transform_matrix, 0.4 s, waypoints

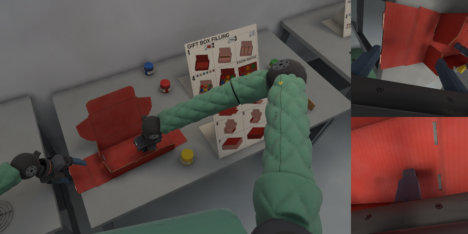R 687 -134 16, 17 17 -97, 21 -97 -13, 0. L 646 163 68, 11 -58 -81, 15 -79 59, 100. Base. Camera 66 -16 1076, 56 -23 -80, -34 -94 4
right matrix: 0.963 0.207 0.171 0.687 0.178 -0.970 0.167 -0.134 0.201 -0.131 -0.971 0.016; gripper: 0.000
left matrix: 0.983 0.151 0.108 0.646 0.185 -0.795 -0.578 0.163 -0.001 0.588 -0.809 0.068; gripper: 0.100
base: 0.000 0.000 0.000

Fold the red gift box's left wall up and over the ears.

right matrix: 0.965 0.210 0.159 0.686 0.181 -0.967 0.177 -0.132 0.191 -0.142 -0.971 0.001
left matrix: 0.985 0.147 0.089 0.655 0.172 -0.832 -0.527 0.149 -0.004 0.534 -0.845 0.037; gripper: 0.110
